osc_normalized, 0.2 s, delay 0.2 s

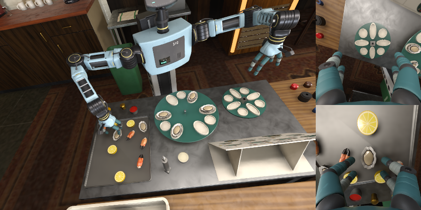R 297 -472 82, 0 0 -100, -51 -86 0, 57, tips 19 -37 130, 19 36 131, -19 36 131, -19 -36 131. L 451 354 272, 0 0 -100, 0 -100 0, 112, tips 19 66 131, 19 -66 131, -19 -66 131, -19 66 131. Base. Camera 864 -310 824, -63 14 -77, 39 91 -15

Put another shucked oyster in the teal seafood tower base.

[-0.007, 0.001, -0.061, 0.000, 0.000, 0.000, -0.03, 0.000, 0.000, 0.000, 0.000, 0.000, 0.000, 0.000, 0.000, 0.000, 0.000, 0.000, 0.000, 0.000, 0.000, 0.000, 0.000, 0.000, 0.000, -1.00, 0.000, 0.000, 0.000, 0.000, 0.000, 0.000, 0.000, 0.000, 0.000, 0.000, 0.000, 0.000, 0.000, 0.000, 0.000]
